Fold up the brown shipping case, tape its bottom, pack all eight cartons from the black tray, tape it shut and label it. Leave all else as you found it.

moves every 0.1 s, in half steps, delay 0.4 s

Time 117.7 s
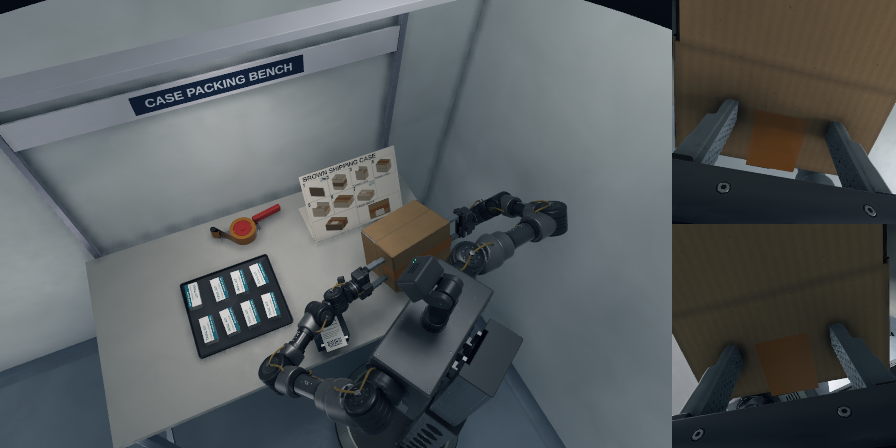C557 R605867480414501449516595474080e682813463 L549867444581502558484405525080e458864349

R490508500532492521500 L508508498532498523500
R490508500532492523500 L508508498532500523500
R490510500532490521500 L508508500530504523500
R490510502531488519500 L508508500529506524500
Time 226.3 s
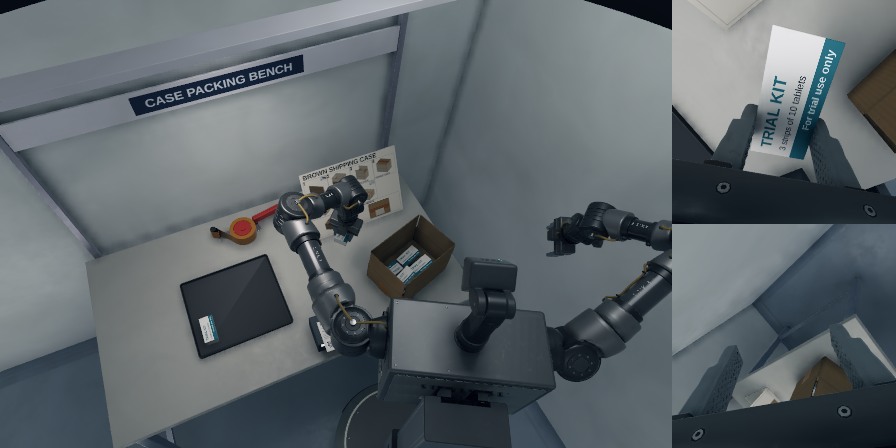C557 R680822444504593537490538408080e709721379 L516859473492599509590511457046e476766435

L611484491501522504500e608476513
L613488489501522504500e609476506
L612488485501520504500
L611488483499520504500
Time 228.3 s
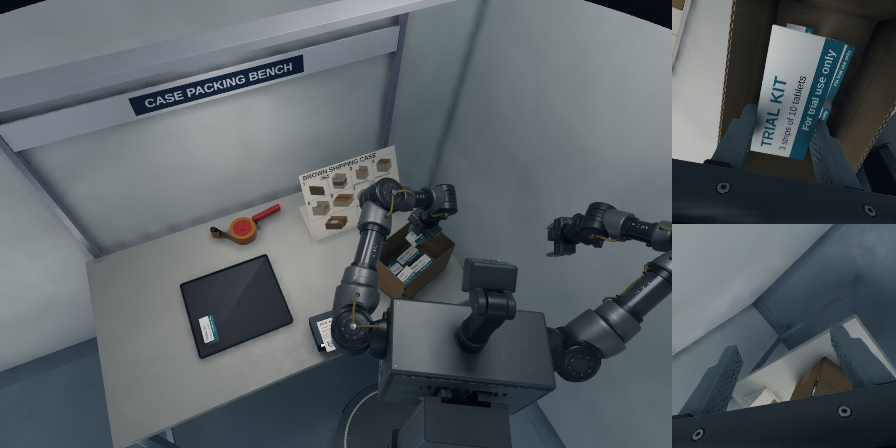C557 R680822444504593537490538408080e709721379 L576853467489599513565517426046e534756438

L491600513
L492600508
L492592508
L492582508e508576484
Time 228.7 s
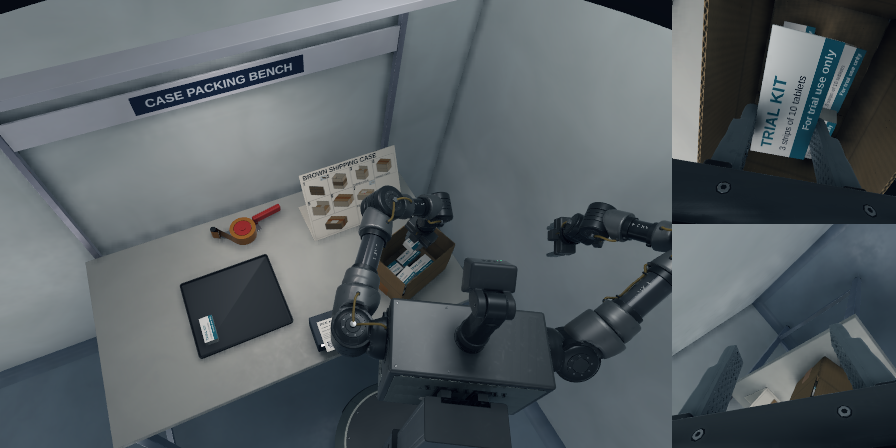C557 R681822444504593537490538408080e709721379 L575868469488599513565517426046e536765439

L496562507
L495544505
L499532504
L499528502502500500514e502534489
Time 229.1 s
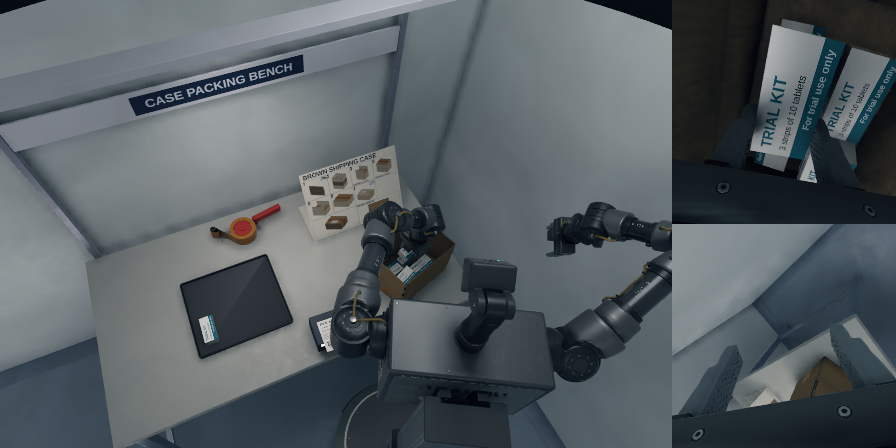C557 R680822444504593537490538408080e709721379 L574890471489599513565517426046e539785436

L500518500500502500511
hold
hold
hold
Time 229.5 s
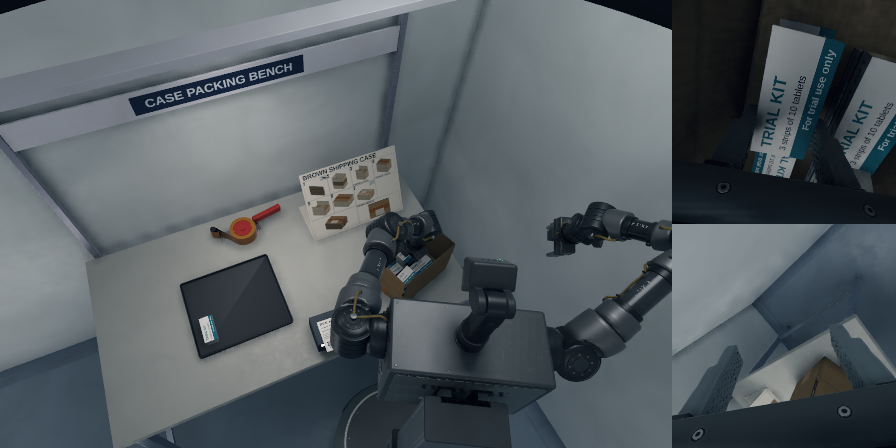C557 R680822444504593537490538408080e709721379 L573897472489599513565517426046e541791434

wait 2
L503456495e479476515
L506412490e463446527
L508386490e464422529
L509386485e477414522
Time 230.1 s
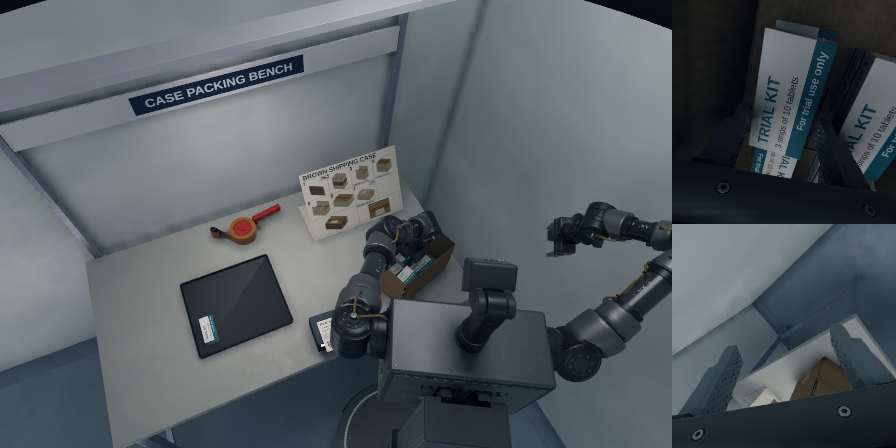C557 R680822444504593537490538408080e709721379 L573899472489599513564517425057e541795432

L511384485
L507386486500498500507e487412514
Re500502500 L490398486e482402509
L469412483498498500500e468404506
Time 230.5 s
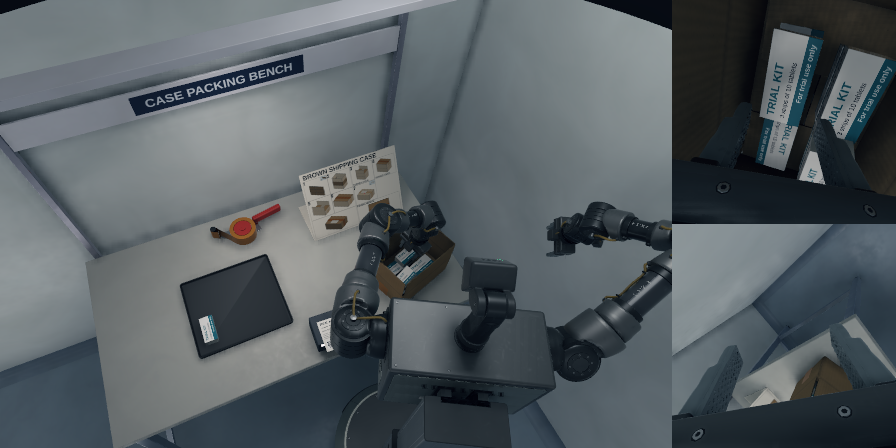C557 R680822444504593537490538408080e709721379 L575879470489598514564517425057e535781438

L434444475498488499500e436424507
L408476467497480497500
L392496465499478496500
L390500463499478496500
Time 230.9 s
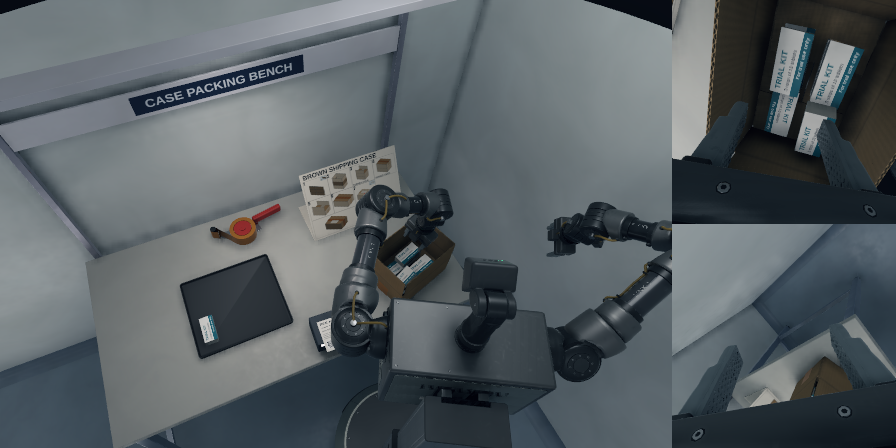C557 R681822444504593537490538408080e709721379 L575860467489598514565518426064e532767440

L390502463499480496500
L392506463497480497500
L392510465497480497500
L393512467499480496500e393502477
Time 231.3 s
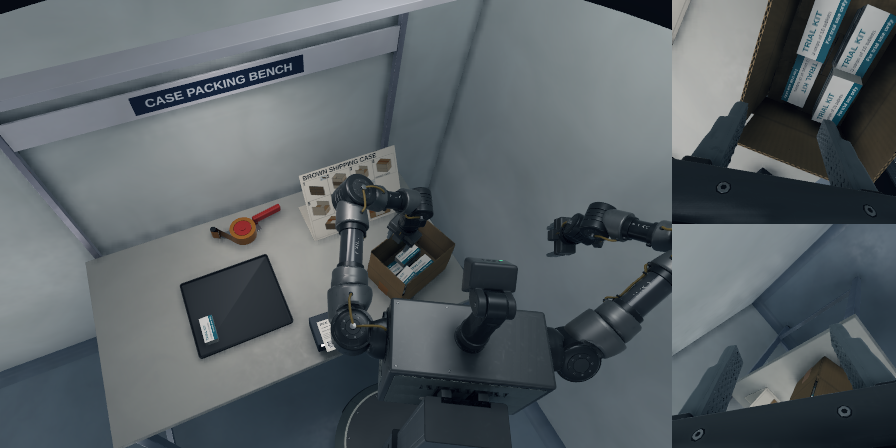C557 R680822444504593537490538408080e709721379 L553854460490599512576515436064e509756441

L391512469499480496500
L391512467499480496500
L394516464499480496500
L396518462500480498500
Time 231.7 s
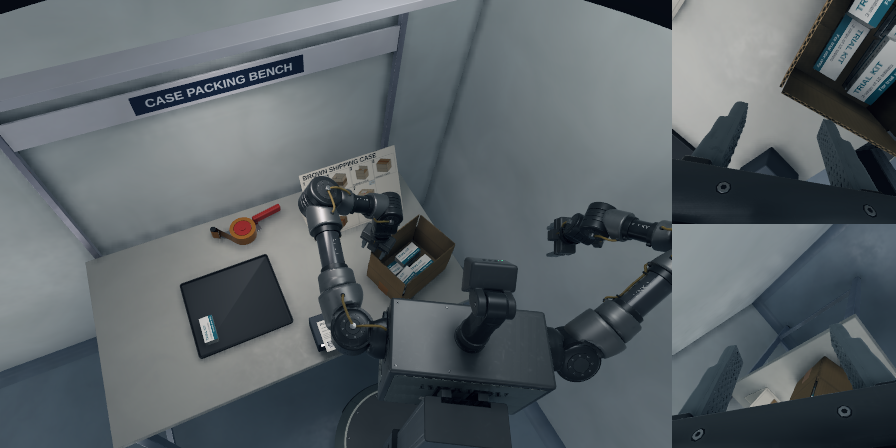C557 R680822444504593537490538408080e709721379 L534856453491599510583513446064e491757439

L392518465498482499500
L393518468497482497500
L393518468499480496500
L395520466500480498500
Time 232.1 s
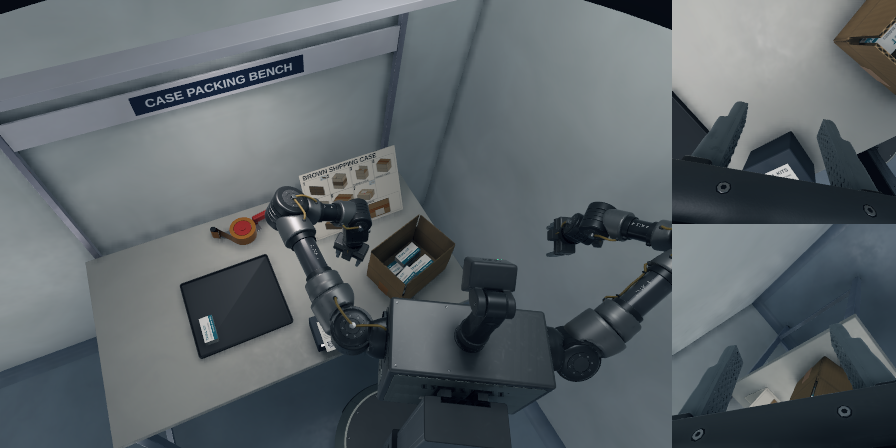C557 R680822444504593537490538408080e709721379 L509859445493599509591510460064e463759428

L395520466500480498500
L397518466500480498500
L397518466499480496500
Re498500500 L400518469499482496500e440524408
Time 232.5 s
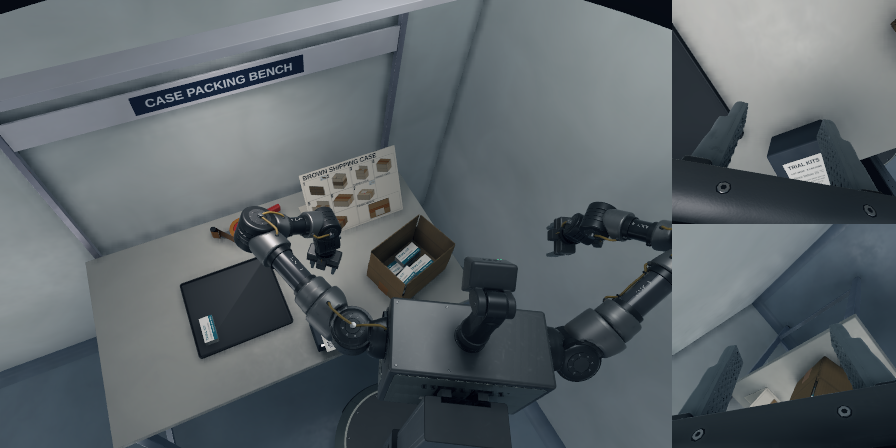C557 R680822444504593537490538408080e709721379 L489863439494600507596508472064e447762417

L393520468498482499500
L391520469498480499500
L393518468500480498500
L396516464500482498500
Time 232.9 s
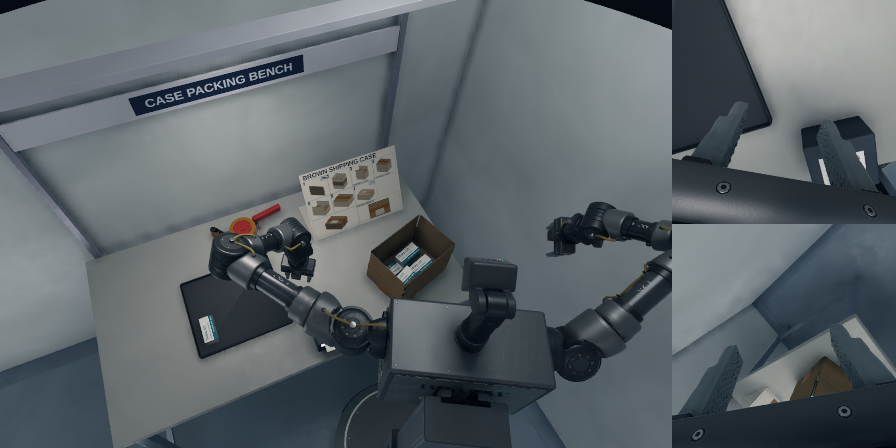C557 R680822444504593537490538408080e709721379 L468867432496600506599505485064e431766399

L396518462500484498500
L396518464500482498500
L395518466500480498500
L393516468498480499500
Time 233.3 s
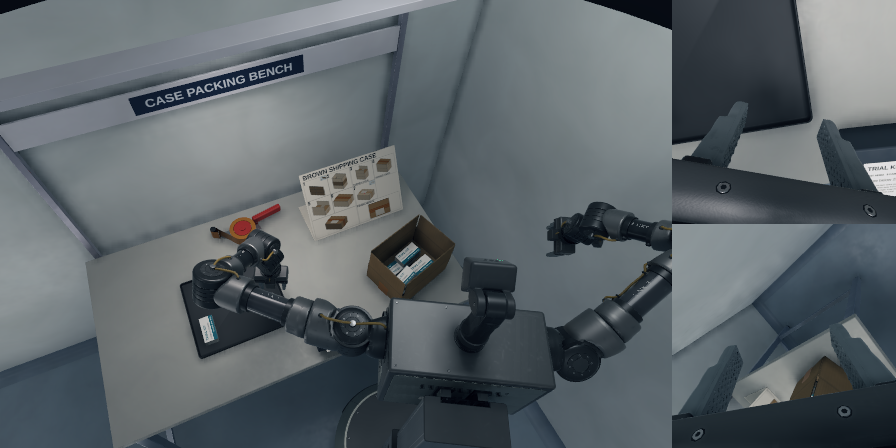C557 R680822444504593537490538408080e709721379 L443871424497600504600503501064e421770376

L393516468498478499500
L393516467498478499500
L395518466498478500500
L395518466498480500500
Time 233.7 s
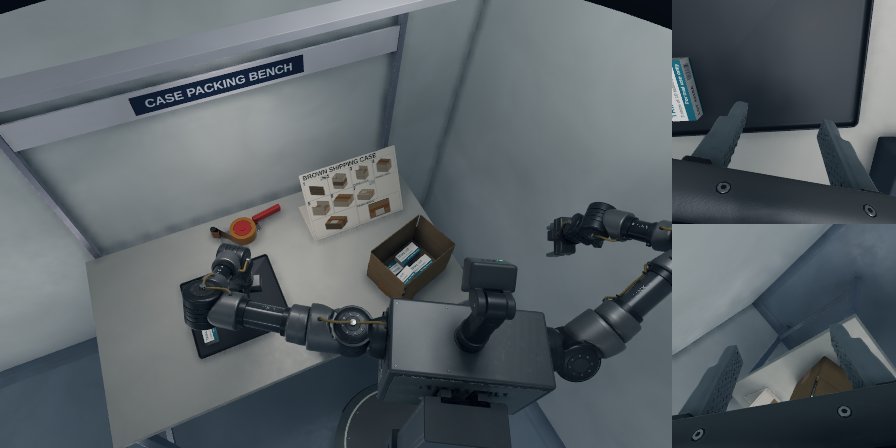C557 R680822444504593537490538408080e709721379 L421875417499600502599501514064e418771365

L393516467500480498500
L400512469500482498500
L435506479
hold
